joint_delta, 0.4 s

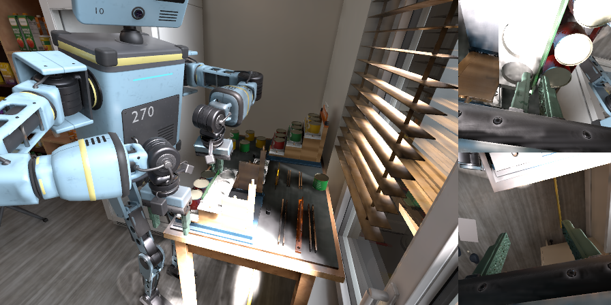R joints 86 56 -89 120 77 -84 -40, 378 -247 108, 0 1 -100, 97 25 0, 77. L joints 98 4 -96 94 91 -101 16, 361 2 150, -8 30 -95, -96 -26 -1, 14. Torso joints 503. Base. Camera 720 -542 551, -44 77 -46, 86 51 2

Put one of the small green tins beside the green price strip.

L524561497435451539514540 B500500500
